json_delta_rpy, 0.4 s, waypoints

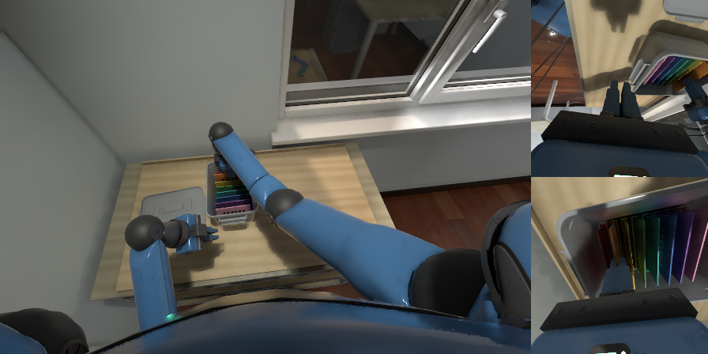R 599 63 125, 0 -1 -100, -100 -1 0, 1. L 333 122 201, 21 -46 -86, 98 7 19, 9. Base. Camera 100 -9 855, 54 -7 -84, -13 -99 0

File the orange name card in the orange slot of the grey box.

{"right": {"position": {"x": 0.1, "y": -0.8, "z": -17.2}, "rotation": {"roll": 0.0, "pitch": -0.1, "yaw": -1.3}, "grip": 0.00}, "left": {"position": {"x": -0.1, "y": -0.1, "z": 0.0}, "grip": 0.10}, "base": {"forward": 0.1, "left": 0.0, "turn_left": 0.0}}
